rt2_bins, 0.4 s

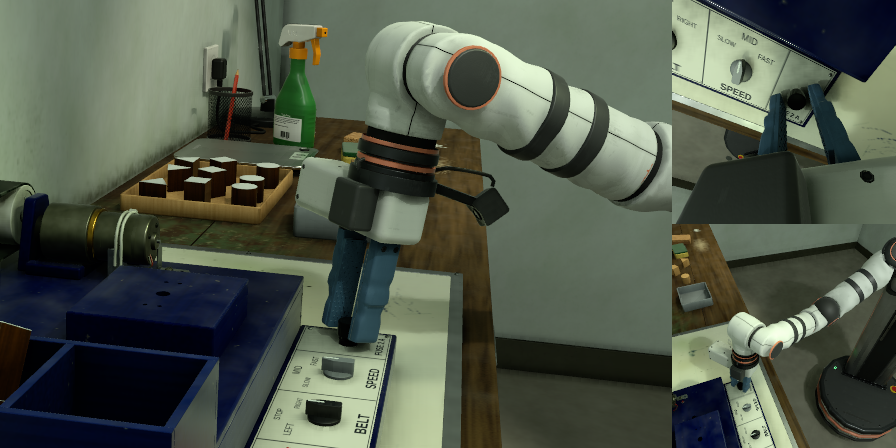R 509 -456 809, 17 -1 -99, -7 -100 0, 27. Camera 986 101 1091, -60 -75 -26, -79 61 7

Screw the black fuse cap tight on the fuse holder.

0 125 127 128 127 127 188 183
